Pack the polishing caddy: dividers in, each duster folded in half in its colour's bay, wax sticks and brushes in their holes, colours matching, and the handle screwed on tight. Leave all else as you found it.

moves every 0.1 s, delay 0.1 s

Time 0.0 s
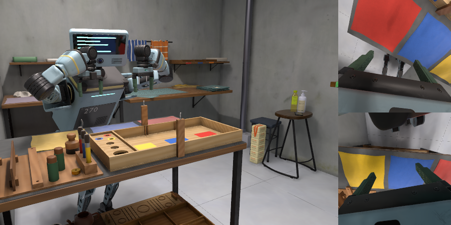C512 R395547587500600500567500575110e355529531 L463545609500600500433500426110e493525671

hold
R500498500 L500498500
R500492500e499492501 L500492500e499492501
R499485501e497484502 L499484501e497484502
R499479501e496479503 L499478501e496479502
R499475500e498477504 L500475500e495478501
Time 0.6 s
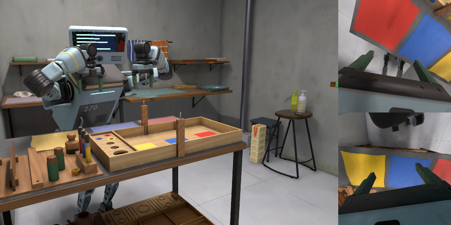C512 R394543587500600500567500575110e355526532 L462540609500600500433500425110e492521671

R500476500e498478503 L500476500e496478501
R500479500500500499500e497479503 L500479500e497479502
R501480500e497479502 L500480500499500499500e497479502
R500479500e497478503 L500479500e497479502
R500479500e497478503 L500479500500500500500e497479502
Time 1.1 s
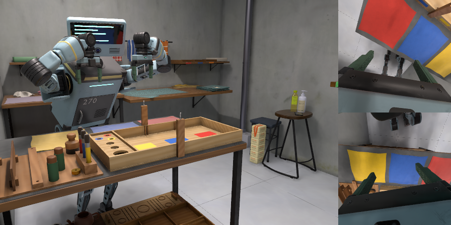C512 R394530587501600500567499575110e353514533 L462527609501600499433500426110e490509672

R500480500e498479503 L500480500e497479501
R500479500e498478503 L500479500e497478501
R500478500e497477503 L500478499e497478501
R501480499e497478502 L500480499e497479501
R501485499500500501500e496482501 L500486500e498482502
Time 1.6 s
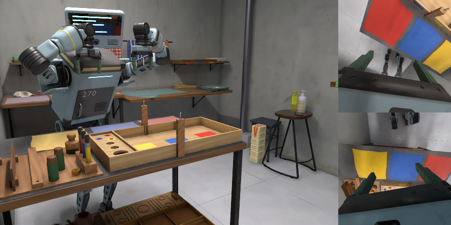C512 R394518587501600500567499575110e351501534 L462515609501600500433500425110e488497672

R500493499e498489501 L501493500e500490502
L501499500501500501500e500498500
L501501499
R500499500 L500500499500500500500
hold
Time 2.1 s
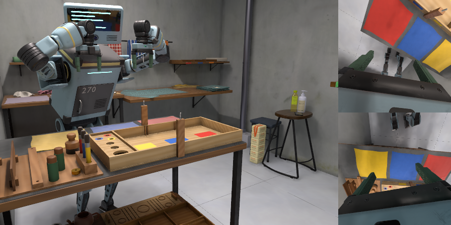C512 R394515586500600500567500575110e350497535 L463513609499600501433500426110e488493673

hold
B502501500
B511504500
L501500500 B524508500
B537512500
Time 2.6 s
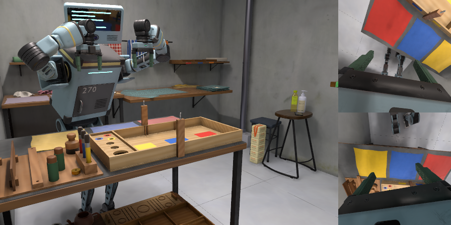C512 R396515586500600500567500575110e352497534 L464512608500600500433500426110e490492672

B547516500
B553519500
B556520500
B556519500
B553518500
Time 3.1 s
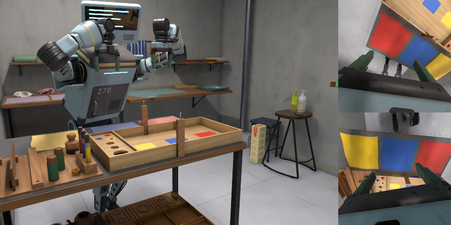C512 R424515574500600500567500575110e377497524 L492513596500600500433500426110e514492662

B547516500
B538513500
B526509500
B513504500
hold
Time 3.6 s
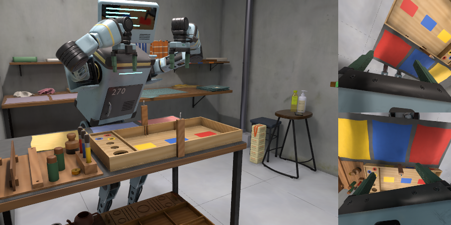C512 R446515565499600500567500575110e400497514 L514513587499600500433500426110e537492652

hold
hold
hold
hold
hold
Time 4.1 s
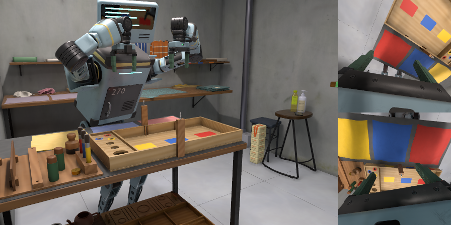C512 R445515565500600500567500575110e401497514 L513513587500600500433500426110e538492651

hold
hold
hold
R499501494500504500500
R496502488499508500495e483496498
R494503482499513499500e472493497
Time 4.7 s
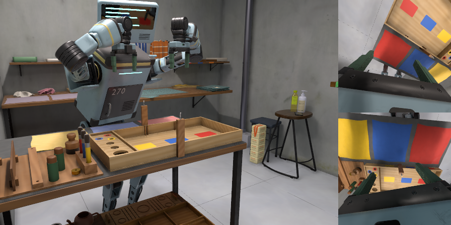C512 R445515564500600500568500573110e400497513 L513513587500600500433500426110e538492651

R493504477498516498496e468494498
R493505475498518498500e467495499
R493505475499518499496e468496500
R493504474499518499500e469496501
R492505474499518498497e471499502
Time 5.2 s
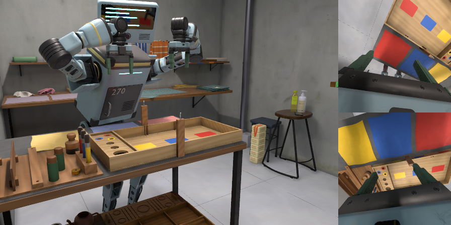C512 R441517552502600497587500550097e383494512 L513513587500600500433500426110e538492651

R492505474498518498500e475503501
R492505475498518498497e480506500
R493504475499518498500e482507500
R493504475499518498496
R493506474499518498500
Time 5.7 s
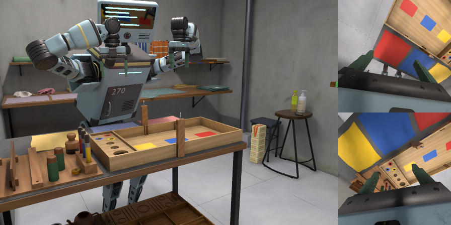C512 R437520538504600494599497517091e370496512 L513512587500600500433500426110e538492652

R493506474499518498497
R492505475499518498500
R492505475498518497496
R492505475498517497500
R492504476499517497496
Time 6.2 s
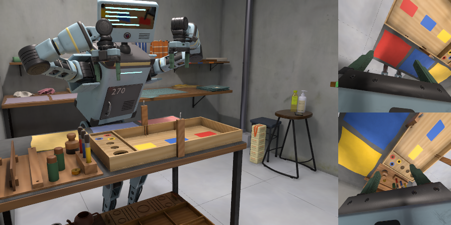C512 R433523524505599491598493482080e362501513 L513513587500600500433500426110e538492652

R492504476500518497500
R492505475499518497497
R493506475499518497500
R492506476499518497496
R492506476499517497500
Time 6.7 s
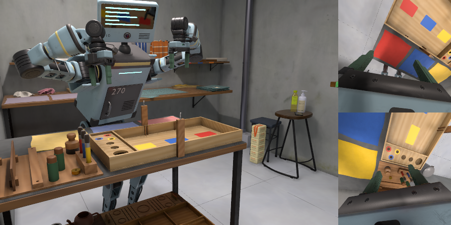C512 R429526510508599488586487450073e355505514 L513513587500600500433500426110e538492652

R491505475500517496497
R491504475500518496500
R490504476499518496497
R489505476499517496500
R489506475499517496497
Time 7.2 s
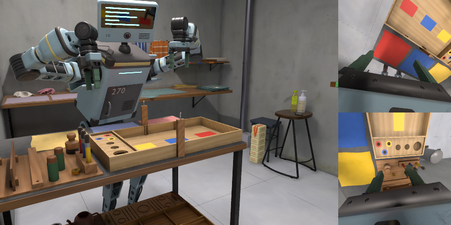C512 R424529496510598484563482425063e350508516 L513513587500600500433500426110e538492652

R489506477499517496500
R489506480499516496500
R493504488499510497500
hold
hold
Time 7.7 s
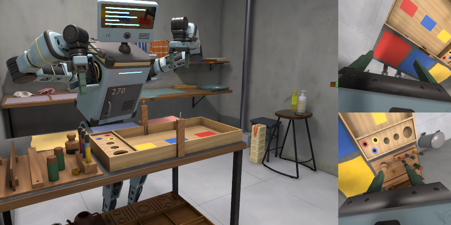C512 R419532485512597480538477410060e346510518 L513513587500600500433500426110e538492652

R501499500500500500500
hold
R499500499500501500503
R493503491500507498500
R487506481500514496491
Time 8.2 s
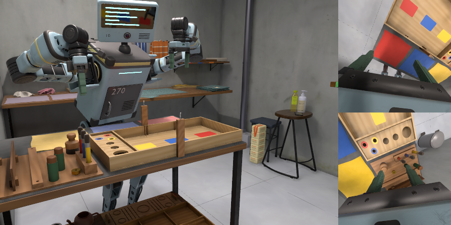C512 R419532485512597480537477410063e346510517 L513513587500600500433500426110e538492652

R484508478500517494500
R483509478499518494496
R483509479499517494500
R482508479499517494500
R482508479499517494500
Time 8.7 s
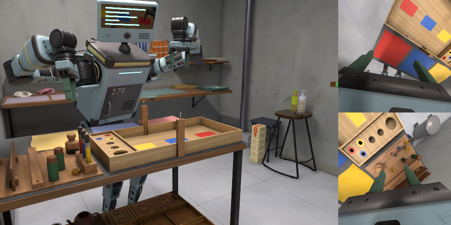C512 R411536474515596476506474404052e340513520 L513513587500600500433500426110e538492652

R482508480499517493495
R480508482500517493500
R479508483500516493500
R479509482499516493500
R480509482499517493495
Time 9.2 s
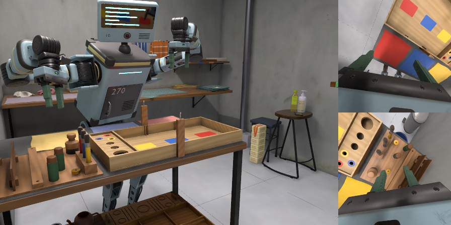C512 R400540463518594470472476407047e333515525 L513513587500600500433500426110e538492652

R481509481500517492500
R481509481500516492500e493506505
R480509481500516492500
R479508481500516492496
R480507480500516491500
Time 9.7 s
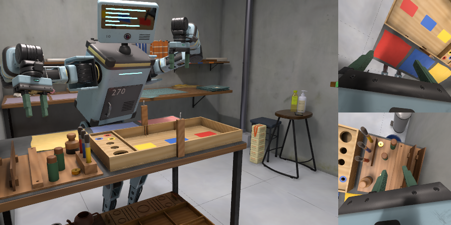C512 R389546452521591464441482421042e329518528 L513513587500600500433500425110e538493651

R481508480501516491500
R481509482501515491500
R482508483500515492496
R485506486500512493500
R490504490500509495500
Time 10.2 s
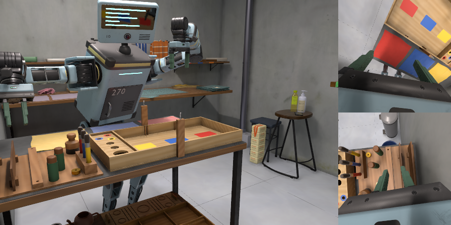C512 R379550442524588458419495442034e327518530 L513513587500600500433500426110e538492651

R495502494500505497500
R499501498
hold
hold
R499507500
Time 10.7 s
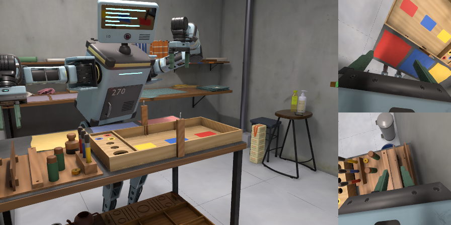C512 R376551439525586457414500449034e327518530 L513513587500600500433500426110e538492651

R498515499500500500497
R497523498500500500507
R496529497
R496533498
R497534499
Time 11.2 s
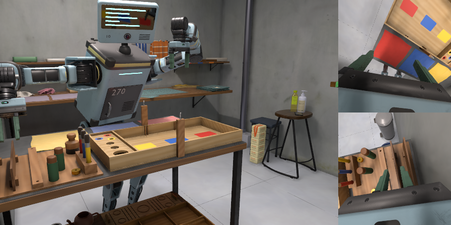C512 R375562438525586457414500449031e326518530 L513513587500600500433500426110e538492651

R498533499
R500531499
R501526499
R501518499
R501509499
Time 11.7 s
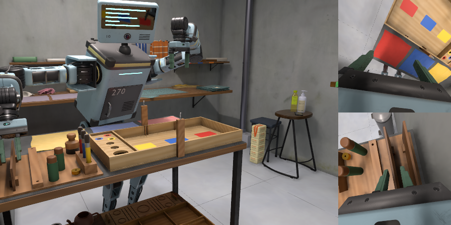C512 R374579437525586457414500449031e327519530 L513513587500600500433500426110e538492651

hold
hold
hold
R500500500500500500484
R501500500500500500469
hold
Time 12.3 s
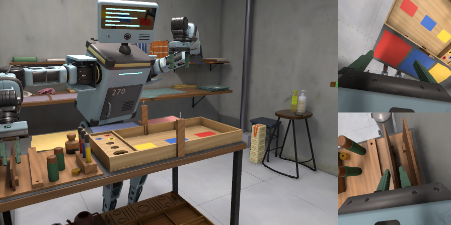C512 R375580437525586456414500449018e327519529 L513513587500600500433500426110e538492651

hold
hold
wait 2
R500495501
R500489501
R500482501
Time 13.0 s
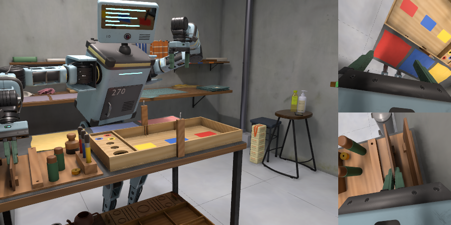C512 R375579437525586456414500449006e327519529 L513513587500600500433500426110e538492651

R501478501
R501481500
R501487499
R500493499
hold
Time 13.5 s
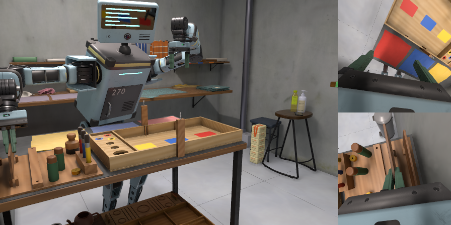C512 R375570437525586456414500449006e326519530 L513513587500600500433500426110e538492651

hold
hold
R501489501 L500501501e500497503
R501477502 L500501503e501494506
R502464502 L500502505e502494508
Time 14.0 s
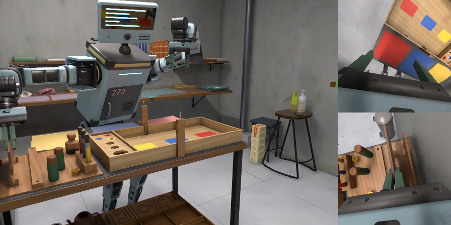C512 R375566437525586456414500449006e326519530 L513513588500600500433500426110e538492652

R504455502501500500500e504500497 L500503506e502495509
R509455505 L501504507e502497509
R515458509 L500502507e502496509
R525469515 L500502507e502495510
R535481520 L500503507e502495509
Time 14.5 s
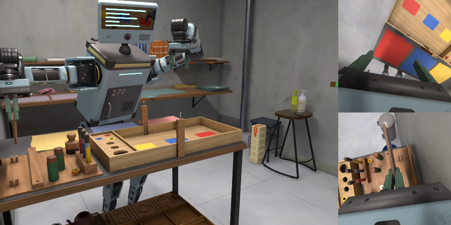C512 R380544441526587457414500449006e328518529 L513514591500600500433500426110e539489657

R540489524 L500503507e502495509
R540492525 L500502506e501495509
R540494525 L500504506e501496508
R540493524 L499503507e501495509
R540492523 L500502507e501494509
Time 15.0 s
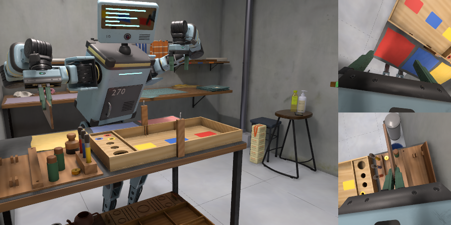C512 R402538454525587457414500449006e332517526 L513516595500600500433500426110e540487662

R540493523 L500503506e500496508
R541492523 L500502506e500495509
R541493524 L500502506e500496508
R541492525 L499502506500501500500e501497507
R540495527 L499503507
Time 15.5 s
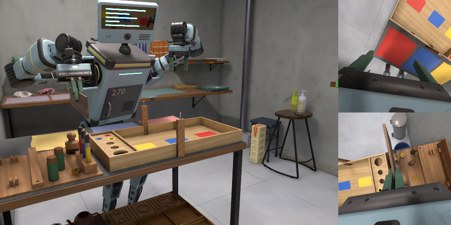C512 R424534468525587457414500449006e342515519 L512517598500600500433500426110e540484666

R540495526e526492488 L500502507500501500500e501500504
R540496525 L500503507
R540495524500499500500 L499502506500501500500
R541498524 L499502506
R542499523 L500503507500501500500
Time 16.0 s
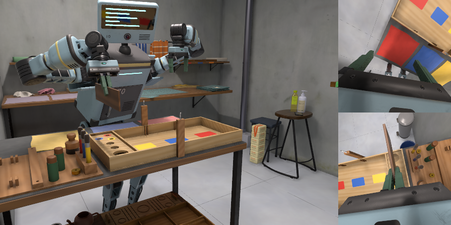C512 R446532482526587457414500449006e358512512 L512519602500600500432500427110e541484670

R542499522 L500503507
R542499523e540492495 L499502507500502500500
R541500525e540491497 L499502506
R541499525 L499503506500501500500
R541499524 L499504507500501500500
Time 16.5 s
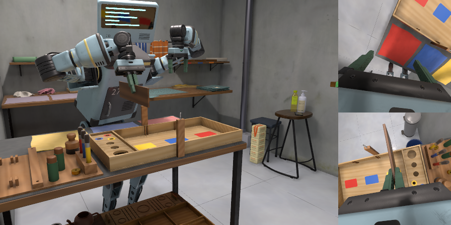C512 R469531495525587457414500448006e380508509 L512520605500600500430500429110e542485673

R541498524 L499502507500501500500
R541499525 L499502507500501500500
R541499525 L499502507500502500500
R541500524 L499502506
R542500523e542493514 L500502506500501501500
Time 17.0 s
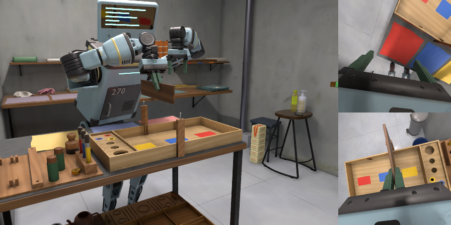C512 R491531509525587457414500448006e404506512 L511521609500600500428500431110e543486676

R542501524e541493518 L499503507500501501500
R541501525e540495520 L499504507500501500500
R539504524e539498521 L499503506500501500500
R536512520 L499502506500502500500
R533522516 L499502506
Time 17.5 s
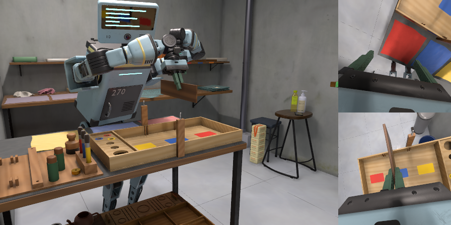C512 R514532522525587457414500449006e426503523 L511523612500600500427500432110e544488679

R528535512 L500504507501501500500
R524538509 L500502507500501500500
R518542507 L499502507500502500500
R512542506 L499502506
R506535503 L499502505
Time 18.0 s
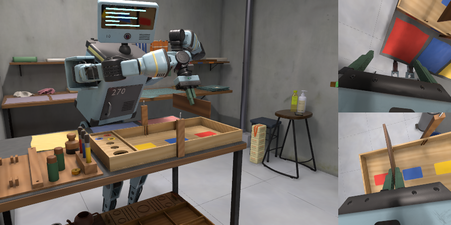C512 R527552528525587457414500448006e439512531 L510524616500600500425500434110e545489682

R502525501 L499502504
R500514500 L500501502500501500500
hold
hold
hold
R501502500
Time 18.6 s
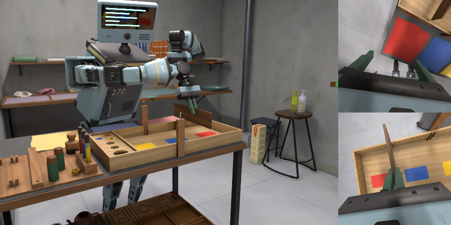C512 R528562529526587457414500448006e440518531 L510525618500600500424500435110e545490684

R502505500
R502508500500501500500
R502510499
R502508500
R501505500499500500500
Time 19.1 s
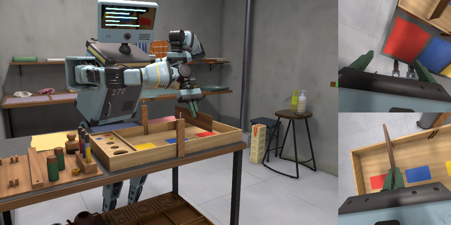C512 R529566528525587457414500449006e441520532 L510525618500600500424500435110e545490683

R500503500
hold
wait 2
R500501500
R499502500500500499500
R499504500
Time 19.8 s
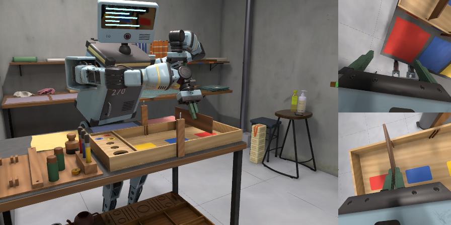C512 R529567528525586456414500449006e441521532 L510525618500600500424500435110e545490683

R499506500
R499507500501500500500
R500506500
R500506500
R500506501
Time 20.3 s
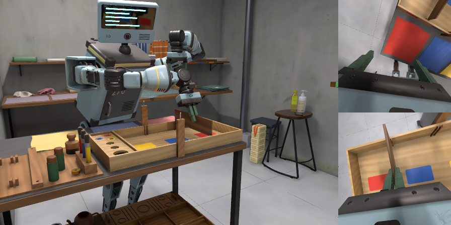C512 R529570528526586457414501449006e440522532 L510525618500600500424500435110e545490683

R500504501
R501503500
hold
hold
hold
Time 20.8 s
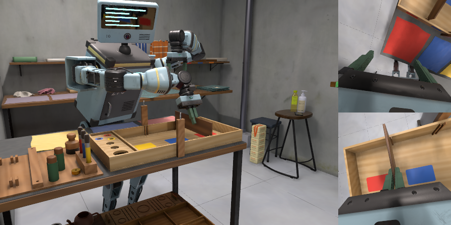C512 R529572528526586457414500449006e440524532 L510525618500600500424500435110e545490683

R500502500
R500505500
R500509501
R500512501
R500513501
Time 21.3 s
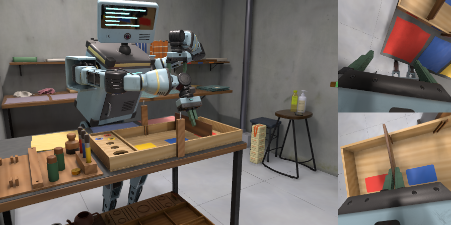C512 R529575528526586457414501449006e440525532 L510525618500600500424500435110e545490683

R500512500
R500510500
R501507500
hold
hold
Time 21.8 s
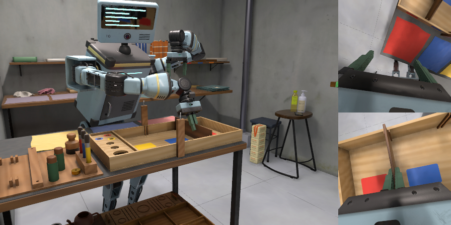C512 R529580528526586457414500449006e440528532 L510525618500600500424500435110e545490683

L500500500
hold
R500502500500500500523
hold
hold
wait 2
